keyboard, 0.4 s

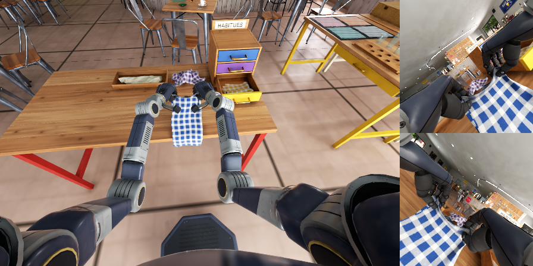R -13 517 609, -24 83 51, -35 -56 75, 0, tips 17 47 121, 23 59 126, 5 59 126, -13 52 122, -27 54 109. L -130 514 599, 15 83 54, -21 56 -80, 0, tips 17 -44 122, 19 -56 126, 4 -52 124, -12 -48 121, -27 -49 110. Base. Head -6 54. Camera 662, 0 81 58, 100 0 0

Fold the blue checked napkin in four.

R> a3 f2 w19 k1 L> a3 f1 w19 k1
